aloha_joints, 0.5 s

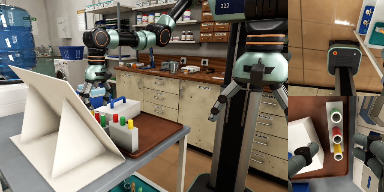R joints 37 14 54 11 -88 -3, 611 -369 979, 6 -1 -100, 99 -9 6, 48, tips 0 -33 145, 12 32 147, -12 32 147. L joints 42 -12 57 -9 -100 96, 618 130 1038, 0 0 -100, 0 -100 0, 126, tips 0 75 145, 12 -74 147, -12 -74 147. Torso joints 915. Base. Camera 1034 164 1201, -77 -57 -28, -60 80 0
[0.728, -0.208, 1.003, -0.158, -1.739, 1.684, 1.00, 0.000, 0.075, 0.145, 0.012, -0.074, 0.147, -0.012, -0.074, 0.147, 0.649, 0.245, 0.938, 0.195, -1.541, -0.052, 0.38, 0.000, -0.033, 0.145, 0.012, 0.032, 0.147, -0.012, 0.032, 0.147, 0.915, 0.000, 0.000, 0.000]

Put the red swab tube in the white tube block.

[0.729, -0.207, 1.000, -0.157, -1.738, 1.684, 1.00, 0.000, 0.075, 0.145, 0.012, -0.074, 0.147, -0.012, -0.074, 0.147, 0.666, 0.234, 0.848, 0.186, -1.470, -0.071, 0.27, 0.000, -0.024, 0.145, 0.012, 0.027, 0.147, -0.012, 0.027, 0.147, 0.915, 0.000, 0.000, 0.000]
